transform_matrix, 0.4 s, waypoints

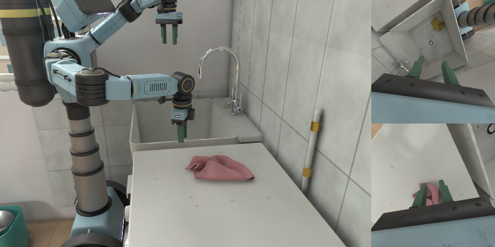R 459 -402 955, 0 1 -100, 39 92 1, 30. L 449 -52 1257, 0 0 -100, -76 65 0, 45. Camera 351 -1358 1427, 12 91 -40, 99 -13 -1
right matrix: -0.921 0.389 -0.002 0.459 0.389 0.921 0.010 -0.402 0.005 0.009 -1.000 0.955; gripper: 0.030
left matrix: -0.649 -0.761 -0.002 0.449 -0.761 0.649 -0.004 -0.052 0.004 -0.001 -1.000 1.257; gripper: 0.045

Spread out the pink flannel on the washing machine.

right matrix: -0.928 0.373 0.003 0.482 0.373 0.928 0.005 -0.466 -0.001 0.006 -1.000 0.927
left matrix: -0.648 -0.761 -0.002 0.449 -0.761 0.648 -0.003 -0.052 0.004 0.000 -1.000 1.258
